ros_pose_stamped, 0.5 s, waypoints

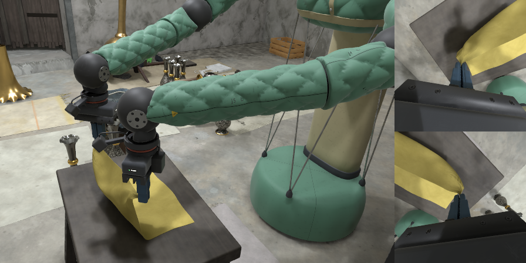R 965 13 598, 0 0 -100, 78 -62 0, 2. L 933 289 598, 0 0 -100, -62 -78 0, 2. Camera 1108 816 1055, -44 -77 -47, -88 48 5
right_pose: {position: {x: 0.9652, y: 0.0134, z: 0.5984}, orientation: {x: -0.901, y: -0.433, z: 0.000, w: 0.000}}
right_gripper: {position: 0.0017}
left_pose: {position: {x: 0.9333, y: 0.2891, z: 0.5984}, orientation: {x: 0.944, y: -0.329, z: 0.000, w: 0.001}}
left_gripper: {position: 0.0019}

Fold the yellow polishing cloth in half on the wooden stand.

right_pose: {position: {x: 0.9104, y: 0.0037, z: 0.5819}, orientation: {x: -0.902, y: -0.431, z: -0.001, w: -0.001}}
right_gripper: {position: 0.0000}
left_pose: {position: {x: 0.8982, y: 0.2818, z: 0.5729}, orientation: {x: 0.945, y: -0.327, z: 0.000, w: 0.001}}
left_gripper: {position: 0.0000}
